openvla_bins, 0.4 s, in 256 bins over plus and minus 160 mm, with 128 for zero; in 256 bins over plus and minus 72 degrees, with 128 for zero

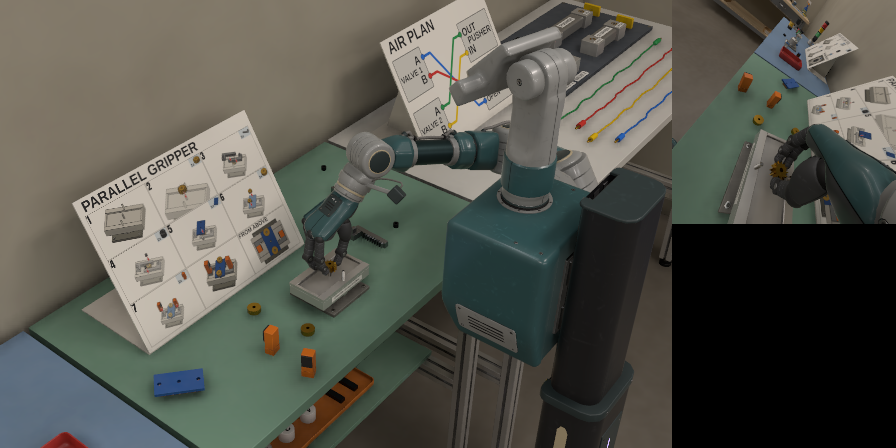R -13 74 1762, -1 81 58, -80 34 -49, 18, tips 16 28 124, 24 61 125, 7 61 125, -10 43 56, -22 42 51. Base. Camera 1162, 0 -81 -59

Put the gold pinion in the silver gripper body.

128 130 129 128 128 128 10 128 128 128 128 128 128 128 128 128 128 128 128 128 128 128 128 128 128
